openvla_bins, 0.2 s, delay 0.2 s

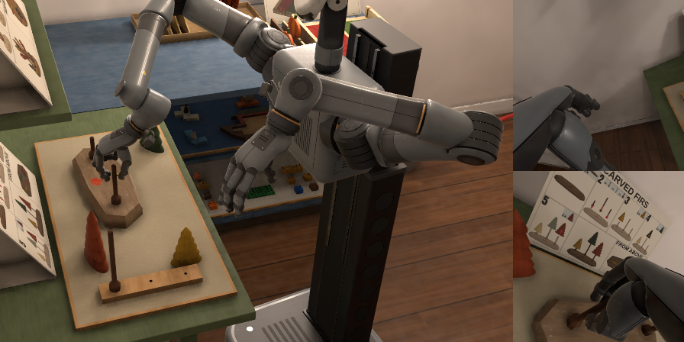R -363 9 1902, -5 80 59, -100 -2 -6, 18, tips 17 29 123, 25 64 125, 6 64 124, -13 40 67. L -14 36 1433, -5 80 59, 72 -38 58, 96, tips 17 13 122, 29 -106 123, 6 -107 125, -18 -107 121. Camera 1297, 5 -80 -59

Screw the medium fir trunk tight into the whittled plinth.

129 128 128 131 86 99 49 128 128 128 128 128 128 128 128 128 128 128 128 128 128 128 128 128 128 255 128 128 128 128 128 128 128 128 128 128 128 128
